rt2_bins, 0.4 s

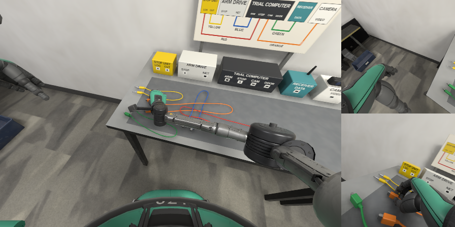R 567 98 12, 41 28 -87, 91 -8 40, 5, tips 18 47 122, 23 70 128, 4 63 126, -10 40 67, -21 39 61. L 416 403 240, 4 -32 -95, -69 -70 21, 96, tips 15 12 123, 21 -106 124, 4 -106 125, -13 -107 122, -28 -104 102. Base. Head 0 49. Camera 114 0 526, 59 0 -80, 0 -100 0

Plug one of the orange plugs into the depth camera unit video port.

0 128 128 138 128 128 128 255 128 128 128 128 128 128 128 128 128 128 128 128 128 128 128 128 128 128 128 128 128 0 128 128 128 128 128 128 128 128 128 128 128 128 128 128 128 128 128 128 128 128
